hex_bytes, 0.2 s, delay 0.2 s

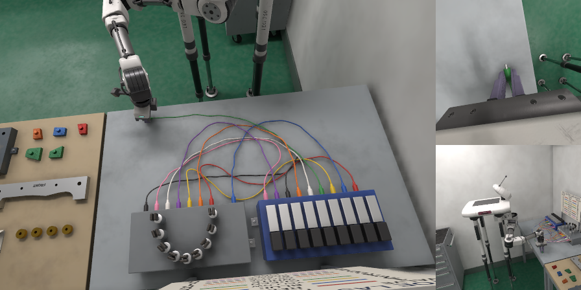R -315 809 460, -17 98 -1, -5 0 100, 13. Base. Camera 824, -6 92 39, 100 6 0

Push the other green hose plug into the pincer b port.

7416EC687853803649FFF800800800
